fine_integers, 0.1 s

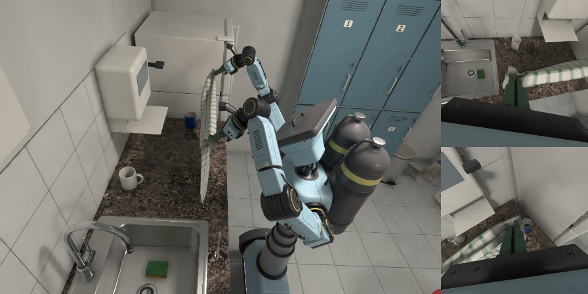R 424 -548 463, 71 -33 -62, -41 -91 2, 3. L 424 15 463, 60 -22 -77, -34 -94 0, 3. Camera 453 773 1064, -5 -76 -65, -100 0 8
42417,-54817,46345,26064,-5556,12499,286,42415,1470,46292,28075,-4907,10059,285

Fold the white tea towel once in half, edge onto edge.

38677,-54910,46343,26749,-4186,12902,494,38715,1512,46290,27835,-5660,10034,482
